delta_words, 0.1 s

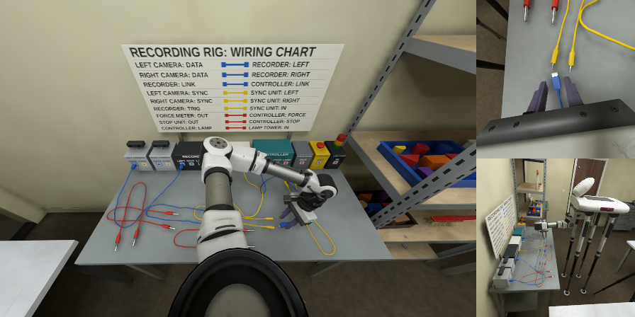R 192 635 265, -38 91 -13, -33 0 94, 33. Base. Head 0 46. Camera 671, 0 72 70, 100 0 0

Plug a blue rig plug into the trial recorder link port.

R down 16 tipaway 0 B500500500 E501500
